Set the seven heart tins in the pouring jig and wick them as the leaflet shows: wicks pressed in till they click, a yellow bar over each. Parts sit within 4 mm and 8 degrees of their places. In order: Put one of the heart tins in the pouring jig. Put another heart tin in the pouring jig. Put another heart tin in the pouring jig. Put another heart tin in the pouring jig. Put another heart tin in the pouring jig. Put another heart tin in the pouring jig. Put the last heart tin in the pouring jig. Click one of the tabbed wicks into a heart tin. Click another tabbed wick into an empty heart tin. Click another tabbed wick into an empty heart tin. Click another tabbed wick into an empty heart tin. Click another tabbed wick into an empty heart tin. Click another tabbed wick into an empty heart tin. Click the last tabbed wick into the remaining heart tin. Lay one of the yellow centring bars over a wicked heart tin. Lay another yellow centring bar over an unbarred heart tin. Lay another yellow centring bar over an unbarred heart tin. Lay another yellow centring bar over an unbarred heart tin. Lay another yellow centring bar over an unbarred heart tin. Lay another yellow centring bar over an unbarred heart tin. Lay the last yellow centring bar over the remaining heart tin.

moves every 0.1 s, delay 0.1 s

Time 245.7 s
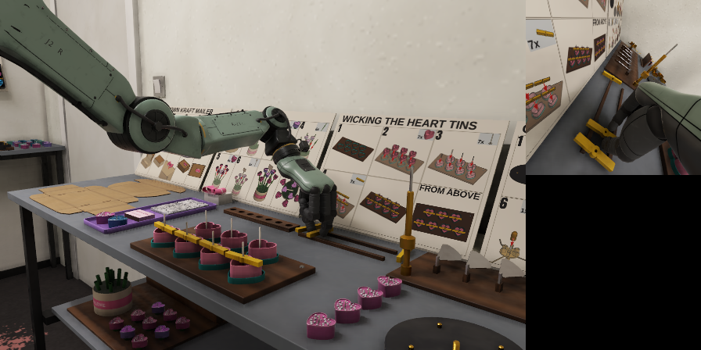C511 R529577494506600494562491422004t520539649i521574650m508552589r487549580e443518458

Rt500505500i501495500
Rt500505500i501494500
Rt500503499i500496499
Rt501506497i501493497m500500497r500500497
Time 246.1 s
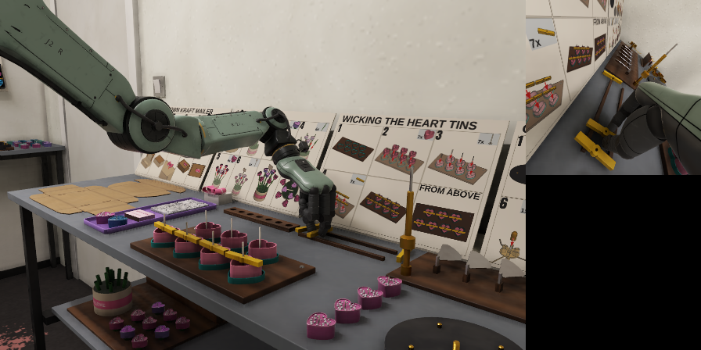C511 R529578494506600494562491422000t520542649i522570651m508552589r487549580e443518458

R500500500t501509497i501491496m500500496r500500496
R500496500i501492497
R500492499t501510498i501491498m500500496r500500497
R500486499m500500496r500500497
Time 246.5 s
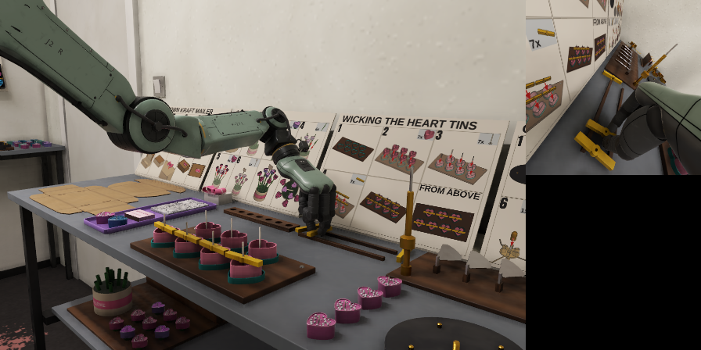C511 R529577494506600494562491422000t519543649i522569650m508552586r487549576e443518458

R500482499m500500496r500500497
R497478498m500500496r500501497
R493477496500499500500m500500496r500501497
R491482497500493500500
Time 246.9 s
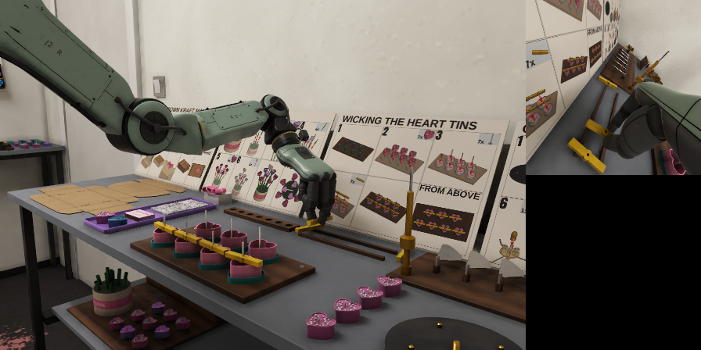C511 R528569493506600494562491422000t519543649i521569651m508553581r487549572e442519457

R489489497500486501500m500500497r500501497
R486493496500483501500
R483494495500483500500m500501498r500501498
R481494495500483500500
